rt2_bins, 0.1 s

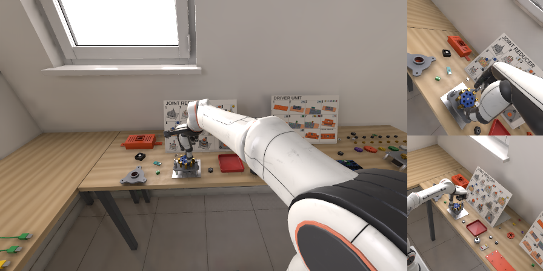R 584 211 118, 1 1 -100, 93 37 1, 43, tips 21 22 177, 21 111 178, 8 62 105, -14 57 94, -30 55 84. Base. Camera 30 153 586, 83 -4 -56, -5 -100 0

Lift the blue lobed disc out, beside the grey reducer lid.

0 128 129 123 128 128 128 174 128 128 128 128 128 128 128 128 128 128 128 128 128 128 128 128 128 128
